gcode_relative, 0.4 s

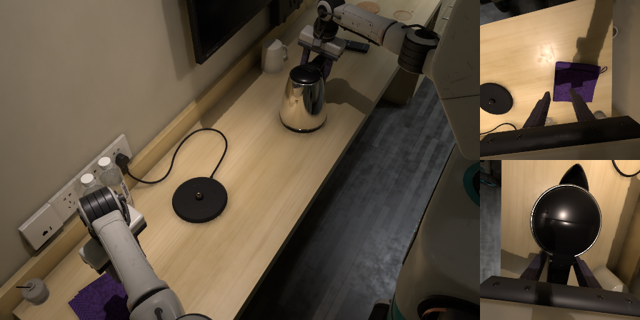R 601 -556 850, 14 0 -99, 99 1 14, 60. L 648 252 879, 13 -4 -99, 5 100 -3, 49. Camera 151 481 1739, 39 -53 -75, -84 -54 -5

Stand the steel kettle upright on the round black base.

T1 G91 G1 X-0.1 Y-0.4 Z-0.4 A0.0 B0.0 C0.0 S25.6
